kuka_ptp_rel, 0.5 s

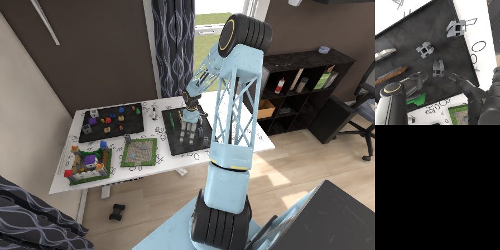R joints 52 44 25 110 -33 33 -133, 589 -333 99, 0 0 -100, -61 79 0, 46, tips 0 -36 176, 30 125 157, 0 33 178, -30 125 157. Torso joints 480. Base. Camera 4 153 923, 55 -43 -72, -62 -79 0

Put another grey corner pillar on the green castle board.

PTP_REL {A1 -1.03, A2 1.41, A3 -1.15, A4 0.03, A5 -0.94, A6 -1.57, A7 1.02}
GRIP(40.9)
SET_middle({middle_x 0.0, middle_y -2.0, middle_z -0.5})
